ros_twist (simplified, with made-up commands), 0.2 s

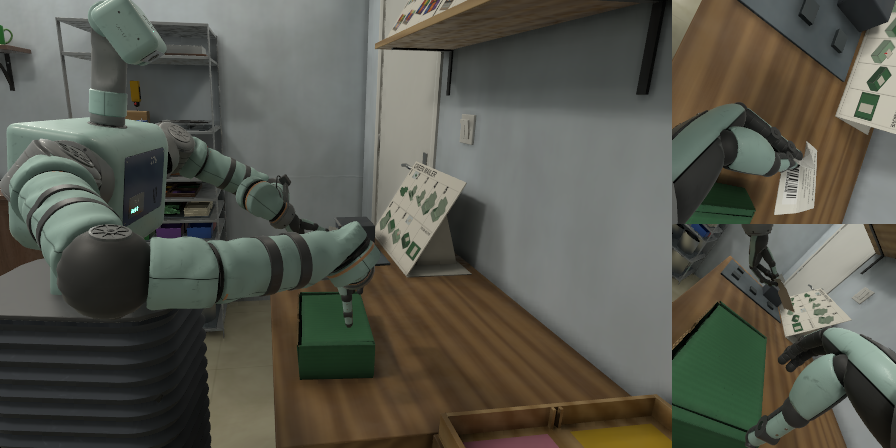R 519 -167 938, 5 31 -95, 19 93 31, 68, tips 9 -10 103, 18 71 105, 4 71 105. L 476 144 959, 99 4 -13, 14 -42 90, 0, tips 12 -37 104, 19 -38 104, 3 -38 104. Camera 490 -895 1276, 0 96 -27, 100 1 2

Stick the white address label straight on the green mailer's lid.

right_twist: {linear: {x: 0.002, y: 0.001, z: -0.001}, angular: {x: 0.00, y: 0.00, z: 0.00}}
right_gripper: {position: 0.068}
right_thumb: {thumb_x: 0.000, thumb_y: 0.000, thumb_z: 0.000}
right_index: {index_x: 0.000, index_y: 0.000, index_z: 0.000}
right_middle: {middle_x: 0.000, middle_y: 0.000, middle_z: 0.000}
left_twist: {linear: {x: -0.011, y: -0.151, z: -0.025}, angular: {x: 0.18, y: 0.07, z: -0.03}}
left_gripper: {position: 0.000}
left_thumb: {thumb_x: 0.000, thumb_y: 0.000, thumb_z: 0.000}
left_index: {index_x: 0.000, index_y: 0.000, index_z: 0.000}
left_middle: {middle_x: 0.001, middle_y: -0.004, middle_z: 0.007}
